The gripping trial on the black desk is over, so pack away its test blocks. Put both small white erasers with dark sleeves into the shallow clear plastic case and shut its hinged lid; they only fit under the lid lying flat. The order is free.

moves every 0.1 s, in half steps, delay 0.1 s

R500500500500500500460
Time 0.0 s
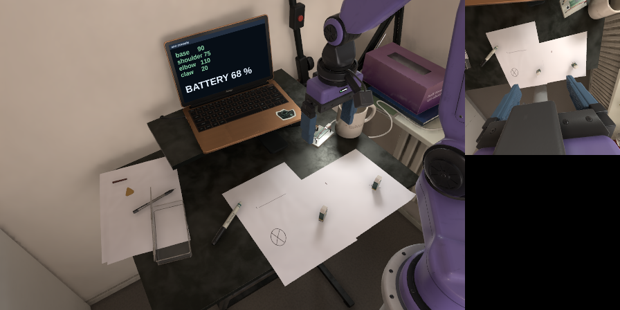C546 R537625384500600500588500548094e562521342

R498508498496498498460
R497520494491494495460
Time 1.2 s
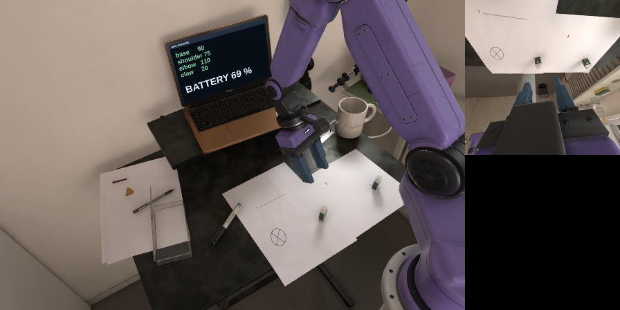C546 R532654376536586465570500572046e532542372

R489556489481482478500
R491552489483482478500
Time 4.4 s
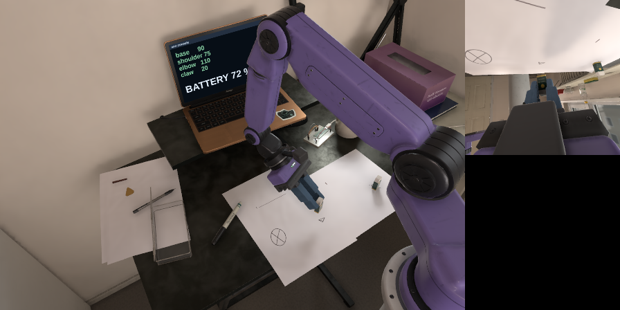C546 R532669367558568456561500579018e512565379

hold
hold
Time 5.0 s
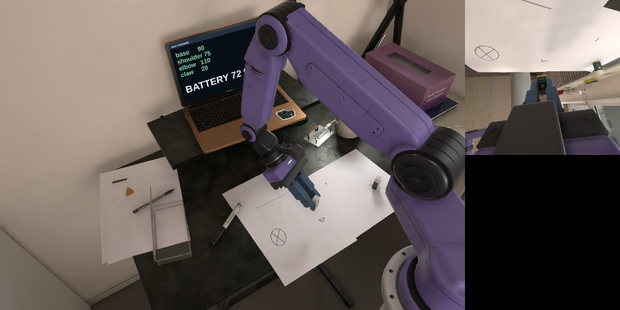C546 R529668368556572459559500581018e511562377

R451494504515484522500
R445494503515482526500
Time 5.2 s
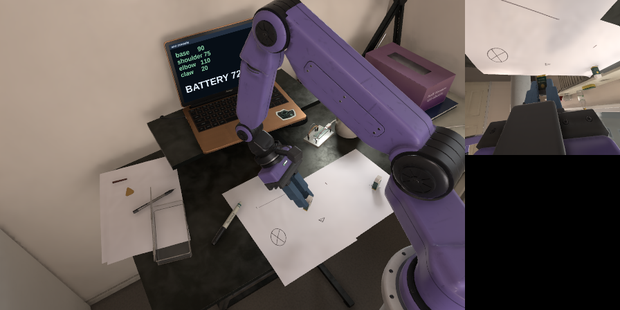C546 R524667368552579467554500584018e510558373

R441496503515482528500
R441496503515482528500
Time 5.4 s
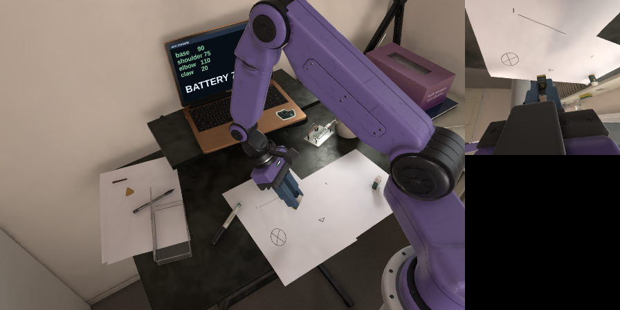C546 R517666368545586475548500588018e509554369

R441496503515484530500e504474464
R439498503515484530500e508476467
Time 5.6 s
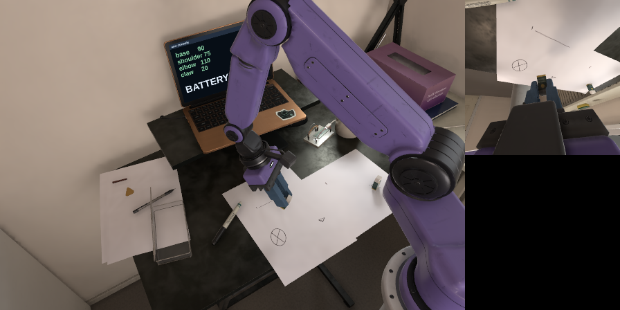C546 R511666369537591483542500591018e509551365

R439498503513482530500
R439498501511482529500
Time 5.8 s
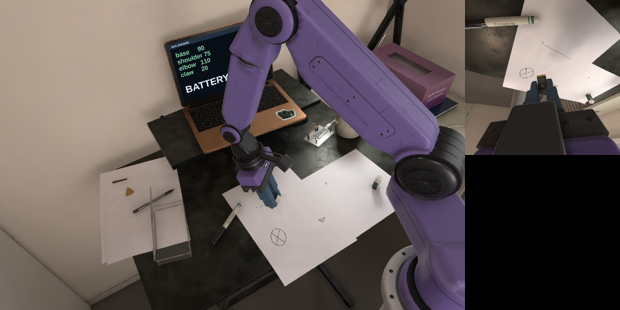C546 R504666369527596490536500593018e510549361

R439498501508482531500
R439500501508482531500
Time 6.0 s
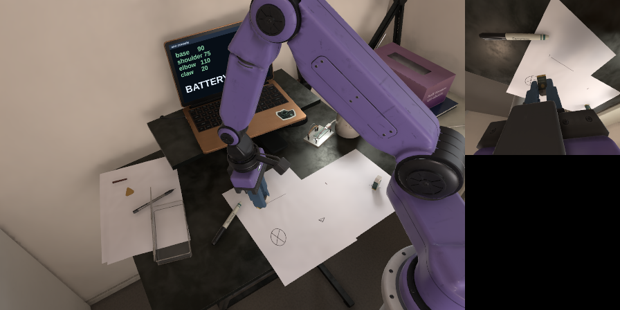C546 R497666369516599495529500596018e510547359

R439500501508482531500
R440500499506482531500
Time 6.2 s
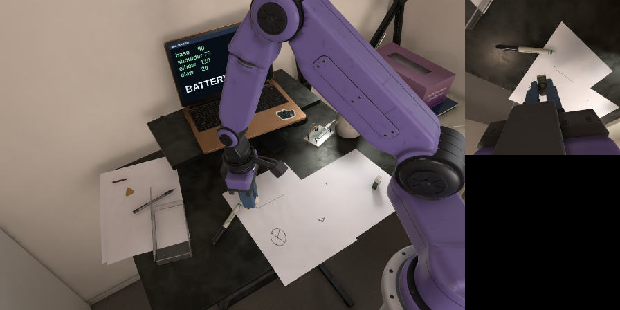C546 R492666369508600498524500597018e510546358

R438500499506482531500
R438502499504484531500
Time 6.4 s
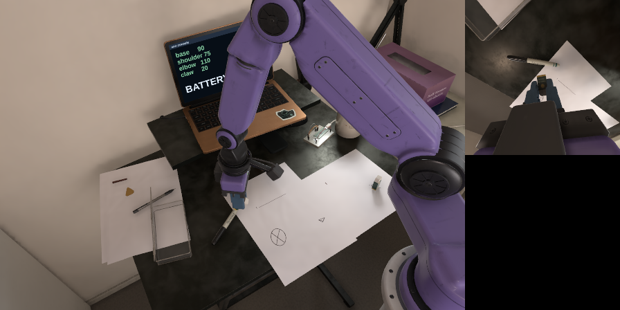C546 R485666369496600500517500599018e510546357

R442502499502484531500
R444502499502482531500
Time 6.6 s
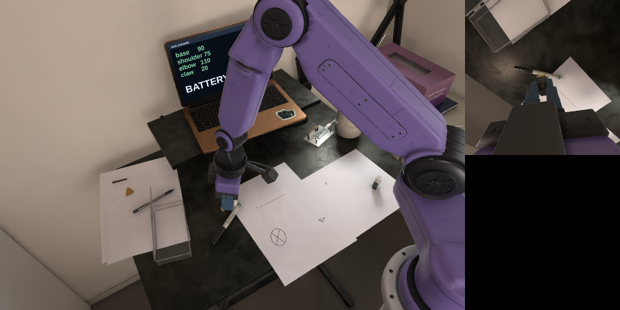C546 R477666369482598501509500600018e512548356

R442502497502482531500
R442502495500484530500e544548485
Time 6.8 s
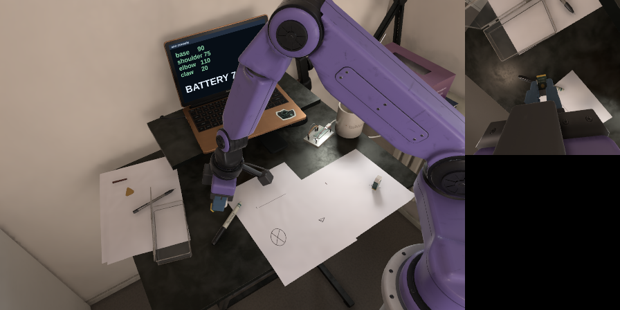C546 R471667369471596501503500600018e517553354

R442502493498484532500e533548490
R444502493496484530500e518542498
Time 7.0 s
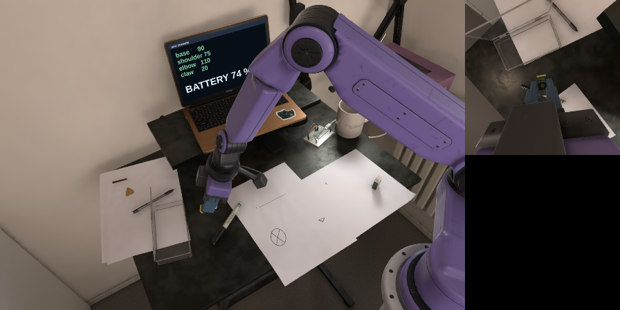C546 R466667368463593500498500600018e519556353

R448502494497484528500e503534504
R452504494497484528500e497532510
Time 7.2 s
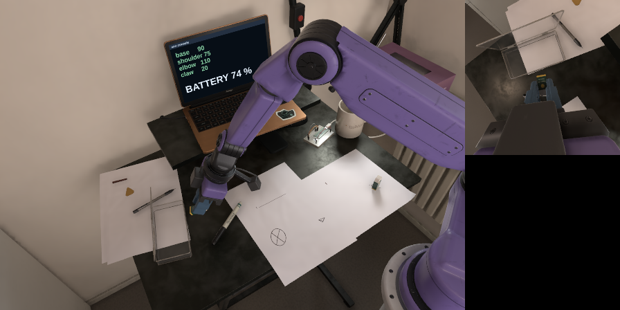C546 R460667368453588496492500600018e521560353

R450504496497484528500e492536513
R448504496497486528500e490540513
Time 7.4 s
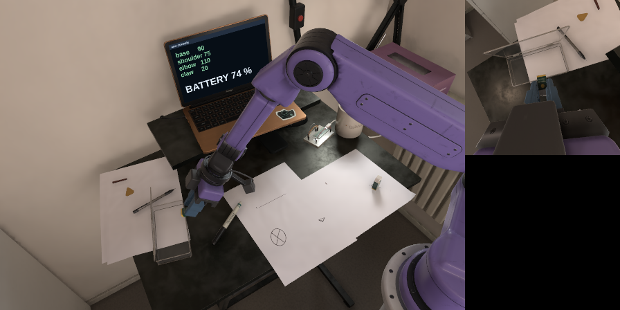C546 R455668367445583492486501599018e521564354

R458504495497488524500e493534511
R472502499498490516500
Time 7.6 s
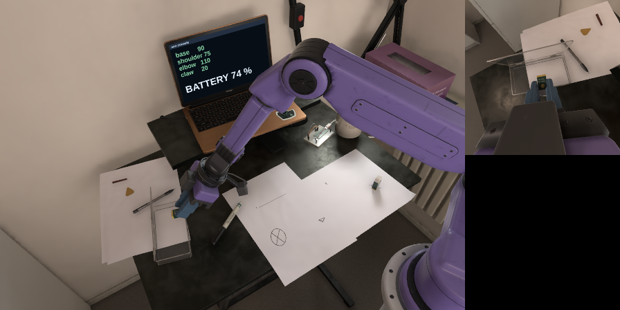C546 R449669366436576487480500598018e519570356

R484500500499494508500
hold
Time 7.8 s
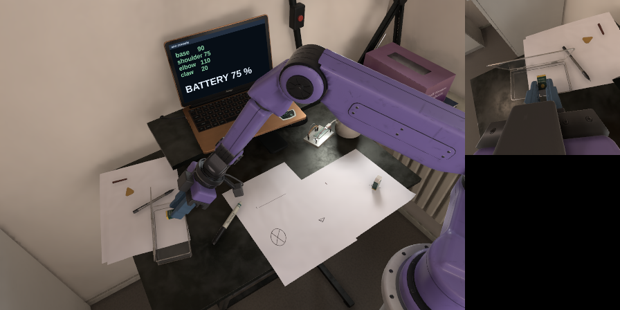C546 R447669366434573485478500597018e519571357

hold
R488516497
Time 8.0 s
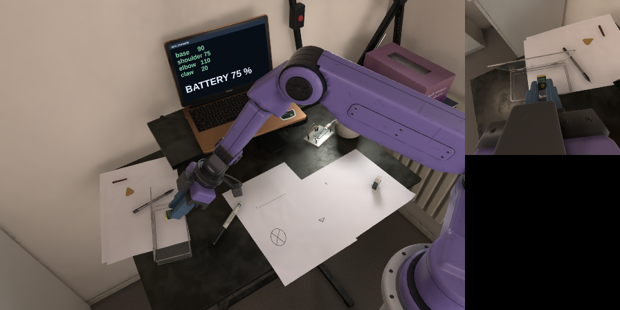C546 R446669366434573485478500597018e519572357

R478532495e471526505
R476542497e465532508
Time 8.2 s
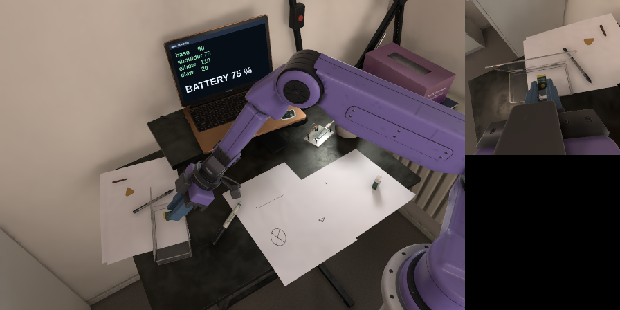C546 R445671366434573485477500597018e518573357

R480544498e471536507
R488540499e481534504
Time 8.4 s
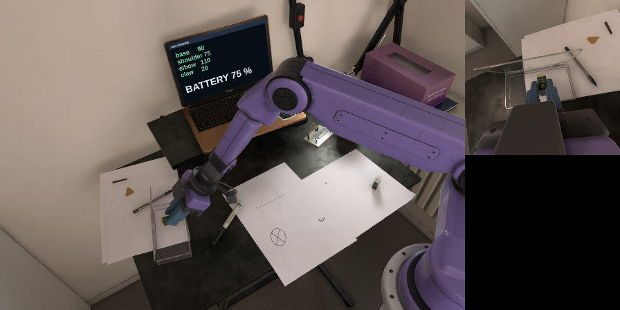C546 R442676366434573485477500597018e514576358

R496530500500502500500e490528503
R498516500
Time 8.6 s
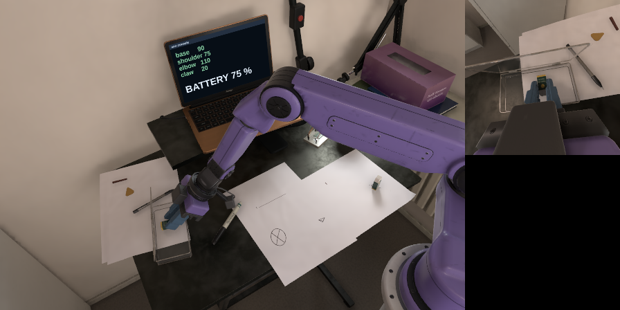C546 R441681366434573485478500598018e511582358

R500506500
hold
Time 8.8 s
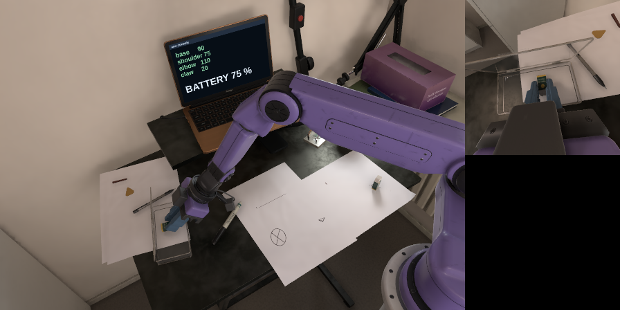C546 R441681366434573485478500598018e511582358

hold
R500500500500500500528
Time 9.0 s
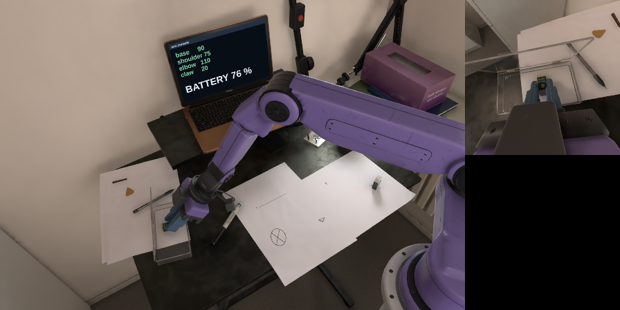C546 R441681366434573485478500598018e511582358

hold
hold
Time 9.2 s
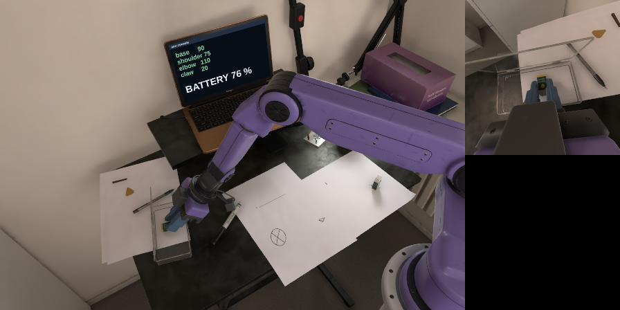C546 R441681366434573485478500598018e511582358

hold
R502496500
